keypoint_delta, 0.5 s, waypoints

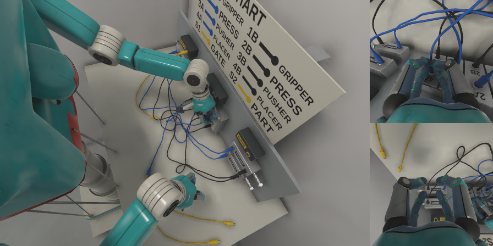R 69 600 87, 40 90 18, 29 -31 91, 30, tips 0 -22 123, 22 0 123, 0 22 123, -22 0 123. L 141 633 357, 32 92 -24, -88 38 29, 6, tips 0 6 121, 8 0 122, 0 -13 124, -14 0 123. Base. Camera 764, 8 88 47, 100 -9 0

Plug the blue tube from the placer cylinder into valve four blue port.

R480502552481507494497504497t500500500i500500500m500500500r500500500 L493492499474510506522489490t500517502i515500501m500490499r491500499
